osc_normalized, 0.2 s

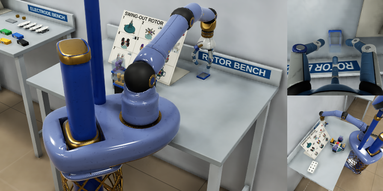R 550 405 79, 0 1 -100, 0 100 1, 62, tips 0 -39 146, 34 20 147, -33 19 146. Base. Camera -309 -1078 943, 28 80 -53, 94 -34 -1

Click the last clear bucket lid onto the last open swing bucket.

[0.007, 0.002, -0.092, 0.000, 0.000, 0.000, 0.12, 0.000, 0.000, 0.000, 0.000, 0.000, 0.000, 0.000, 0.000, 0.000, 0.000, 0.000, 0.000]
